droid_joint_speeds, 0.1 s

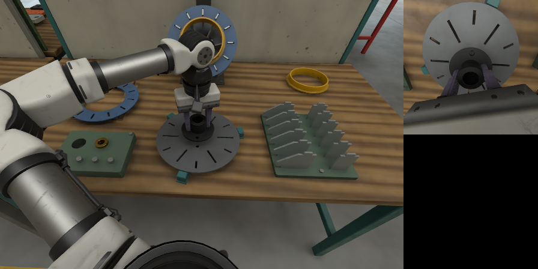R joints -44 107 83 114 71 89 109, 661 -119 85, 0 0 -100, 0 100 0, 49. Torso joints 550. Base. Camera 247 -21 501, 66 -18 -73, -26 -97 0

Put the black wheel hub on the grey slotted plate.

[0.00, -0.04, 0.06, 0.04, 0.06, -0.05, -0.02, 0.65, 0.000, 0.000, 0.000, 0.00]
